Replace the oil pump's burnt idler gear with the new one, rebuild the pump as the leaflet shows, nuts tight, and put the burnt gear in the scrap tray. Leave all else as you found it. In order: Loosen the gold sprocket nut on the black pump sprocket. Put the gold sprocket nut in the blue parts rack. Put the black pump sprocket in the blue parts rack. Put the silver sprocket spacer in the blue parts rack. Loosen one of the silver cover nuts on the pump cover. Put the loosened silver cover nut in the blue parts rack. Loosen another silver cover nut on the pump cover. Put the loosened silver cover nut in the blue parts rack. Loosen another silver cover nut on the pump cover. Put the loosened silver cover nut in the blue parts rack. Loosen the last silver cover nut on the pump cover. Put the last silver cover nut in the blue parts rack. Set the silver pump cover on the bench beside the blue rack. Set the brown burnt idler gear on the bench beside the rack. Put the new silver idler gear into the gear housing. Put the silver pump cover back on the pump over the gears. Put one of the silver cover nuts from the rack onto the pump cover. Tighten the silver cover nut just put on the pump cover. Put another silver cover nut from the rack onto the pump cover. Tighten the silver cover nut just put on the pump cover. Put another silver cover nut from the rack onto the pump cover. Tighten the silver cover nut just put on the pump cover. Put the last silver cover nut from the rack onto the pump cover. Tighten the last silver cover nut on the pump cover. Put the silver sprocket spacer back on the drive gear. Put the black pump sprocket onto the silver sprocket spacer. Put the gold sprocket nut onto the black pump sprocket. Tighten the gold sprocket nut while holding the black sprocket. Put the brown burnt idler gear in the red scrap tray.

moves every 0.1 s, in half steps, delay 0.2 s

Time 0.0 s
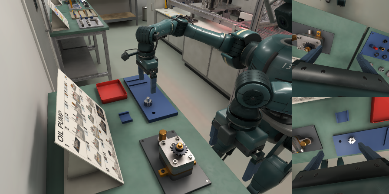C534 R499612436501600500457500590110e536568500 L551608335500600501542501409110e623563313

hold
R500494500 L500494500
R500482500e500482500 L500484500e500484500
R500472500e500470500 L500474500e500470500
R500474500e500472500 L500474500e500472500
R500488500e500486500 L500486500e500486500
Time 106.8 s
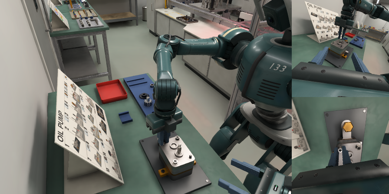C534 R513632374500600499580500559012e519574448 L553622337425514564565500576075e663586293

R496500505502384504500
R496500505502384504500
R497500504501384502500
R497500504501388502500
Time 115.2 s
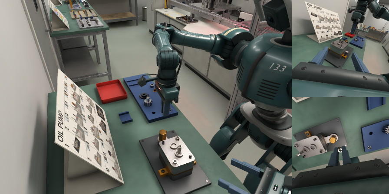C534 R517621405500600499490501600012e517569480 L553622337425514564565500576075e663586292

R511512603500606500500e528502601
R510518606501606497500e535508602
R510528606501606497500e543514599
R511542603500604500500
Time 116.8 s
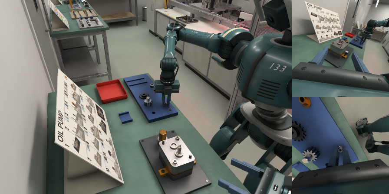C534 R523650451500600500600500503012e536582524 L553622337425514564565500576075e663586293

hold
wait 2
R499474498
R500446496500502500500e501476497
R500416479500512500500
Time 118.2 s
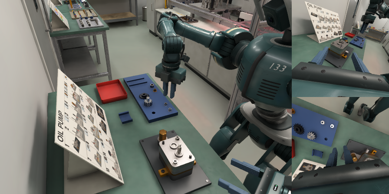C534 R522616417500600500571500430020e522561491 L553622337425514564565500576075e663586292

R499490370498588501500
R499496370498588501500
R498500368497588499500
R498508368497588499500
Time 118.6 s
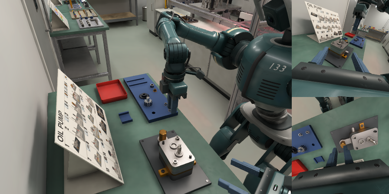C534 R521613392500600501520501402020e521557469 L553622337425514564565500576075e663586292

R497514374500586500500
R498524392500576500500
R497536415498558501500
R496552452498534501500
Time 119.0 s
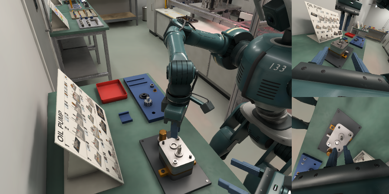C534 R521615363501600501456501410020e528557440 L553622337425514564565500576075e663586292

R498564483
R496562497498502501500
R496548500
R498532501
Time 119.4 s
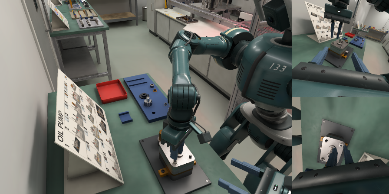C534 R521626354500600500438501422020e532564427 L553622337425514564565500576075e663586292

R498520501
R498512501
R500506500500500500486
R500502500
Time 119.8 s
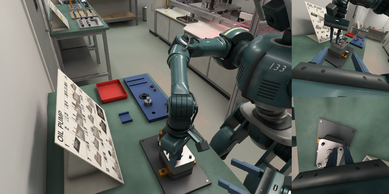C534 R520633354500600500438500422020e531568427 L553622337425514564565500576075e663586293

hold
hold
hold
hold
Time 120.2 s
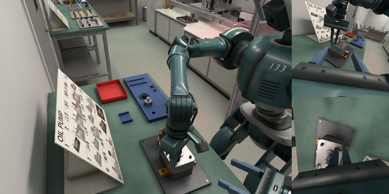C534 R520633354500600500438500422012e531568427 L553622337425514564565500576075e663586292

R503500501500450500500
R502500499500402500500
R502500499500384500500
R503500501501382502500
R503500501501384502500
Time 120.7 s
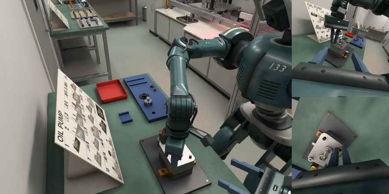C534 R520633354500600500481500402012e531570427 L553622337425514564565500576075e663586292

R503500501500384500500
R501500502500384500500
R502500504500382500500
R502500504500382500500
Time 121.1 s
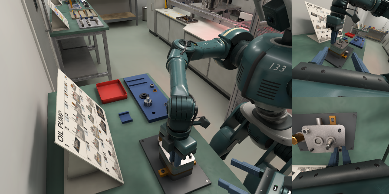C534 R520633353500600500564500423012e530572427 L553622337425514564565500576075e663586292

R502502504500382500500
R500502504501384502500
R500502504501384502500
R500502504501382502500
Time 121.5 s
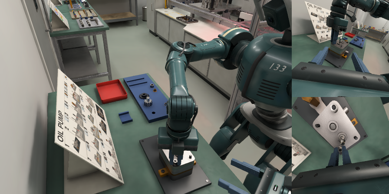C534 R521633353500600499600500503012e530574428 L553622337425514564565500576075e663586292

R497502504501384502500
R497502504503384501500
R497502504501384502500
R497502504501384502500
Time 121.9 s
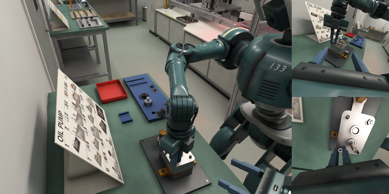C534 R521633353500600499561501579012e529576428 L553622337425514564565500576075e663586292

R497502504501384502500
R496502502501382502500
R496502502501384502500
R496502502501394502500
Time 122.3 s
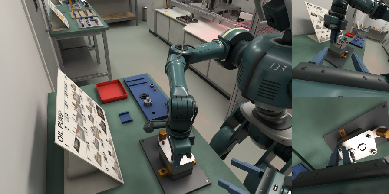C534 R521633353500600500476501597012e529577428 L553622337425514564565500576075e663586292

R496502502500410500510
R498502501500446500507
R500500500500482500500
hold
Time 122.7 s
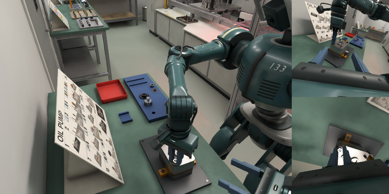C534 R520633354501600500417501556020e529578428 L553622337425514564565500576075e663586292

R500498500500508500500
R500500500500548500500
R500500500500590500500
R500500500500610500500
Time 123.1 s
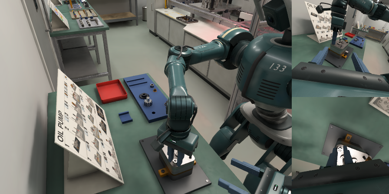C534 R521633354501600500419500559019e529578428 L553622337425514564565500576075e663586292

R500500500500612500500
R500500500502612499500e504488498
R500500500502612499500
R499500498500612500500
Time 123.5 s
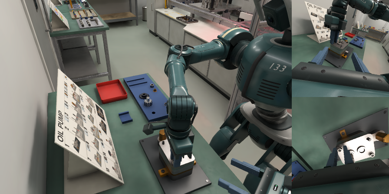C534 R521633354500600500488500599019e529577428 L553622337425514564565500576075e663586292

R500500500500612500500
R500500500499614498500
R502500499499612498500
R500500500500610500500
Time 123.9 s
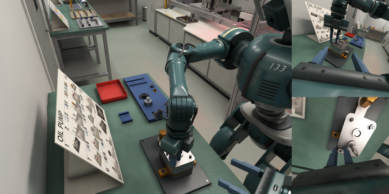C534 R520633354500600500568500573019e530575428 L553622337425514564565500576075e663586292

R500500500500610500500
R500500500500612500500
R500500500502612499500
R500500500501614497500e505484497
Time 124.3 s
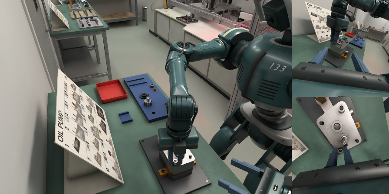C534 R521633354500600500600500496019e530574428 L553622337425514564565500576075e663586292

R500500500500612500500
R500498500500612500500
R502500499500612500500
R500500500500612500500
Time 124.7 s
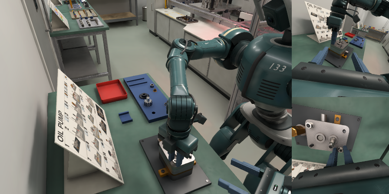C534 R520633354500600500562500421019e530571427 L553622337425514564565500576075e663586292

R500500500500612500500
R500500500499612498500
R502500499501612497500
R500500500501612497500
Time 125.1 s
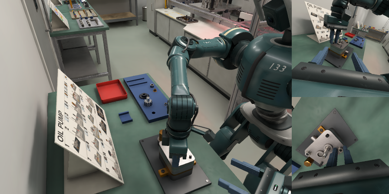C534 R520633354500600500480500402019e531569427 L553622337425514564565500576075e663586293

R500500500500606500500
R500500500500570500500
R500500500500532500487
hold
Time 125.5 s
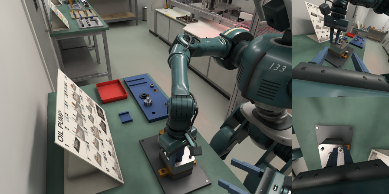C534 R521633354500600500416500446019e532567427 L553622337425514564565500576075e663586293

R500500500
hold
hold
hold
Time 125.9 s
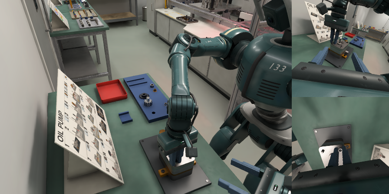C534 R520633354500600500412500453012e532567427 L553622337425514564565500576075e663586293

R500500500500492500500
R500500500500450500500
R500500500500406500500
R500500500500388500500
R500500500500386500500
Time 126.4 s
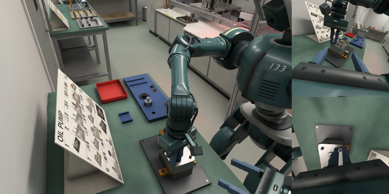C534 R520633354500600500428500431012e532568427 L553622337425514564565500576075e663586293

R500500500498384501500
R500500500498384501500
R501500502499384503500
R501500502499384503500
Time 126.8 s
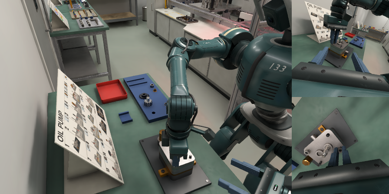C534 R520633353500600500508500400012e531570427 L553622337425514564565500576075e663586293

R501500502500384500500
R501500502500384500500
R501500502500384500500
R499500503501384502500
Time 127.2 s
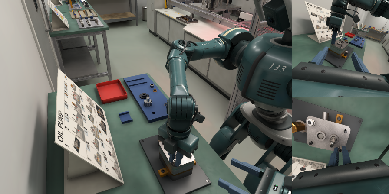C534 R520633353500600500582500443012e530573427 L553622337425514564565500576075e663586293

R499500503501384502500
R499500503500384500500
R499500503500384500500
R499500503501384502500
